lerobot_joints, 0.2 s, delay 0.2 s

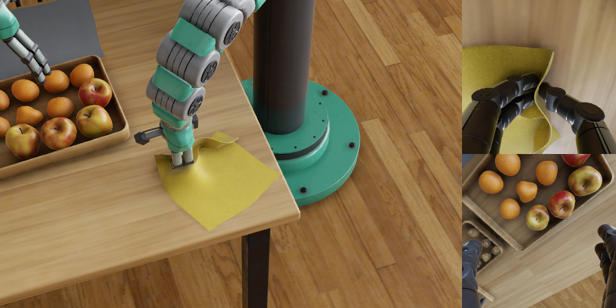R joints 3 17 10 9 -13 31 -105, 706 -433 233, 0 0 -100, 9 100 0, 126, tips 0 -75 146, 12 74 147, -12 74 147. L joints -14 24 -6 7 13 29 55, 697 -121 24, -17 -10 -98, -84 -50 20, 0, tips 0 6 147, 12 -8 147, -12 -8 147. Camera 1632 198 1259, -61 -13 -78, -19 98 -2
{"right_j1.pos": 3.1, "right_j2.pos": 16.6, "right_j3.pos": 10.0, "right_j4.pos": 8.7, "right_j5.pos": -12.9, "right_j6.pos": 31.3, "right_j7.pos": -104.7, "right_grip.pos": 100, "right_thumb_x.pos": 0.0, "right_thumb_y.pos": -74.9, "right_thumb_z.pos": 145.6, "right_index_x.pos": 11.5, "right_index_y.pos": 73.6, "right_index_z.pos": 146.7, "right_middle_x.pos": -11.5, "right_middle_y.pos": 73.6, "right_middle_z.pos": 146.7, "left_j1.pos": -14.4, "left_j2.pos": 24.4, "left_j3.pos": -6.0, "left_j4.pos": 6.7, "left_j5.pos": 13.1, "left_j6.pos": 28.8, "left_j7.pos": 54.8, "left_grip.pos": 0, "left_thumb_x.pos": 0.0, "left_thumb_y.pos": 6.1, "left_thumb_z.pos": 146.8, "left_index_x.pos": 11.5, "left_index_y.pos": -7.6, "left_index_z.pos": 147.3, "left_middle_x.pos": -11.5, "left_middle_y.pos": -7.7, "left_middle_z.pos": 147.3}

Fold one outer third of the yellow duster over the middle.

{"right_j1.pos": 3.1, "right_j2.pos": 16.6, "right_j3.pos": 10.0, "right_j4.pos": 8.6, "right_j5.pos": -12.9, "right_j6.pos": 31.3, "right_j7.pos": -104.7, "right_grip.pos": 100, "right_thumb_x.pos": 0.0, "right_thumb_y.pos": -74.9, "right_thumb_z.pos": 145.6, "right_index_x.pos": 11.5, "right_index_y.pos": 73.6, "right_index_z.pos": 146.8, "right_middle_x.pos": -11.5, "right_middle_y.pos": 73.6, "right_middle_z.pos": 146.8, "left_j1.pos": -14.4, "left_j2.pos": 24.4, "left_j3.pos": -5.9, "left_j4.pos": 6.7, "left_j5.pos": 13.3, "left_j6.pos": 28.9, "left_j7.pos": 54.7, "left_grip.pos": 0, "left_thumb_x.pos": 0.0, "left_thumb_y.pos": -2.3, "left_thumb_z.pos": 143.5, "left_index_x.pos": 11.5, "left_index_y.pos": -1.2, "left_index_z.pos": 145.1, "left_middle_x.pos": -11.5, "left_middle_y.pos": -0.7, "left_middle_z.pos": 145.2}
